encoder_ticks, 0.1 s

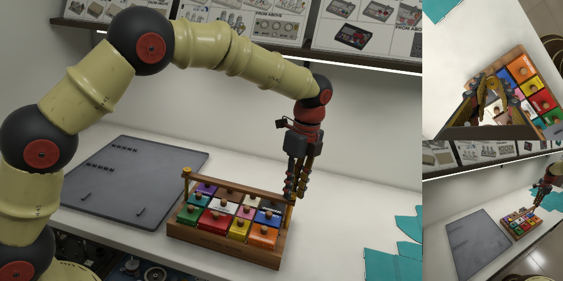R joints 19 18 20 74 0 67 80, 641 -203 1040, 0 1 -100, -99 15 0, 23. Torso joints 146. Base. Camera -55 -549 1545, 65 61 -45, 71 -70 6
2260,2254,2276,2892,2052,2816,2960,23,146,0,0,2048

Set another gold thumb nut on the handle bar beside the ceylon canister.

2260,2255,2276,2891,2053,2817,3053,0,146,0,0,2048
